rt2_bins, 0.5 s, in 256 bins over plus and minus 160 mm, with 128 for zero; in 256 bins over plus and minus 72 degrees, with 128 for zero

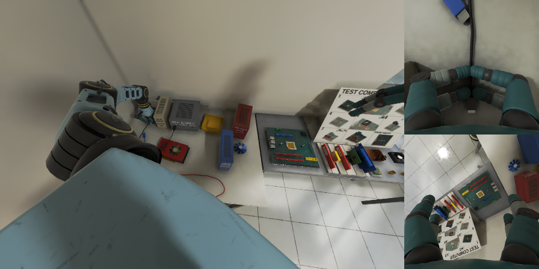R 554 -173 426, 0 0 -100, 0 100 0, 112, tips 19 -66 131, 19 66 131, -19 66 131, -19 -66 131. L 288 636 -4, -16 -6 -98, -34 94 0, 0, tips 19 4 111, 19 -7 112, -19 -9 109, -19 9 109. Base. Head 40 58. Camera 107 46 689, 40 34 -85, 64 -77 0

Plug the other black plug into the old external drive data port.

0 128 128 128 128 128 128 0 128 128 128 128 128 128 128 128 128 128 128 128 128 127 133 128 128 128 255 128 128 127 128 129 126 128 133 126 128 123 126 128 128 128 128 128
